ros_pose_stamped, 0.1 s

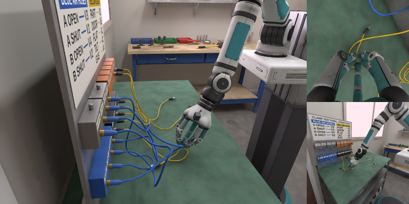R 530 409 60, 48 27 -84, 24 -96 -17, 16, tips 0 -15 147, 15 -4 147, 9 13 147, -10 13 147, -15 -5 147. Base. Camera 638 1001 520, 1 -90 -45, -100 -1 1
pose: {position: {x: 0.5297, y: 0.4089, z: 0.0601}, orientation: {x: -0.954, y: -0.093, z: -0.263, w: 0.114}}
gripper: {position: 0.0156}
thumb: {thumb_x: 0.0000, thumb_y: -0.0153, thumb_z: 0.1466}
index: {index_x: 0.0150, index_y: -0.0045, index_z: 0.1471}
middle: {middle_x: 0.0092, middle_y: 0.0126, middle_z: 0.1470}
ring: {ring_x: -0.0097, ring_y: 0.0132, ring_z: 0.1471}
little: {little_x: -0.0154, little_y: -0.0048, little_z: 0.1470}
base: {forward: 0.0000, left: 0.0000, turn_left: 0.000}

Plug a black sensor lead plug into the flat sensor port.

pose: {position: {x: 0.5422, y: 0.4139, z: 0.0459}, orientation: {x: -0.955, y: -0.106, z: -0.252, w: 0.113}}
gripper: {position: 0.0083}
thumb: {thumb_x: 0.0000, thumb_y: -0.0123, thumb_z: 0.1446}
index: {index_x: 0.0100, index_y: -0.0035, index_z: 0.1441}
middle: {middle_x: 0.0062, middle_y: 0.0086, middle_z: 0.1440}
ring: {ring_x: -0.0067, ring_y: 0.0092, ring_z: 0.1441}
little: {little_x: -0.0104, little_y: -0.0038, little_z: 0.1440}
